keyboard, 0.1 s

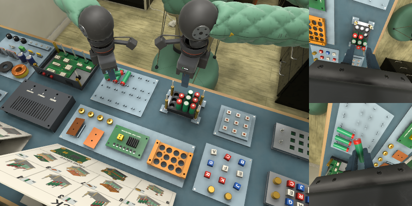R -153 591 472, 1 100 0, 28 0 -96, 17. L 91 534 408, -1 100 -1, 37 1 93, 32. Base. Camera 698, -1 86 52, 100 1 0

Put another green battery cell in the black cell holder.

R> d4 r3 q8 l3 x17 L> d1 r3 s1
